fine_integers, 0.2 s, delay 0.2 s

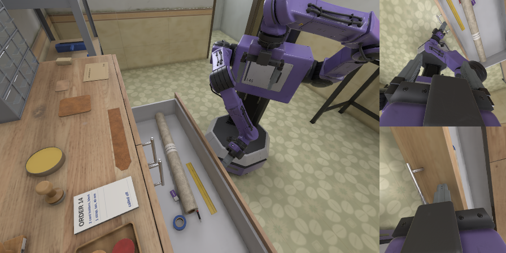R 476 -53 139, 74 -34 -58, 35 -54 77, 0. L 420 -53 600, 0 0 -100, 0 -100 0, 94. Camera 981 -85 899, -66 -22 -72, -37 93 5
47569,-5325,13919,21383,8884,8087,7,42030,-5280,60026,31408,17,32,9400

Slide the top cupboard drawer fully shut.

48835,-6526,13808,21323,8806,8100,552,42161,-5298,59912,31413,-1,25,9400
